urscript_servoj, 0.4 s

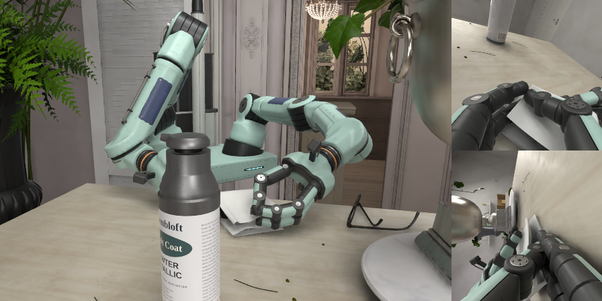R joints -20 51 -66 120 -19 -100 -115, 703 -338 40, 90 36 -24, -22 -9 -97, 0, tips 0 23 175, 15 25 191, -15 24 191. L joints -9 87 46 29 -16 60 21, 792 -285 39, 9 -92 -37, -87 -25 42, 0, tips 0 7 175, 15 -6 176, -15 -9 177. Torso joints 427. Camera 1300 -670 294, -84 50 -22, 51 86 0
servoj([-0.3524, 0.8840, -1.1465, 2.0900, -0.3289, -1.7514, -2.0126]) # right
rq_move(255) # right
set_thumb([0.000, 0.023, 0.175]) # right
set_index([0.015, 0.025, 0.191]) # right
set_middle([-0.015, 0.024, 0.191]) # right
servoj([-0.1570, 1.5119, 0.8047, 0.5027, -0.2713, 1.0554, 0.3670]) # left
rq_move(255) # left
set_thumb([0.000, 0.007, 0.175]) # left
set_index([0.015, -0.006, 0.176]) # left
set_middle([-0.015, -0.009, 0.177]) # left
set_torso([0.427])

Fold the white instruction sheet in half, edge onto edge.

servoj([-0.3495, 0.8862, -1.1447, 2.0888, -0.3296, -1.7511, -2.0118]) # right
set_thumb([0.000, 0.042, 0.163]) # right
set_index([0.015, 0.015, 0.189]) # right
set_middle([-0.015, -0.006, 0.183]) # right
servoj([-0.1579, 1.5224, 0.8052, 0.4915, -0.2701, 1.0564, 0.3591]) # left
set_thumb([0.000, 0.003, 0.174]) # left
set_index([0.015, -0.004, 0.175]) # left
set_middle([-0.015, -0.004, 0.175]) # left
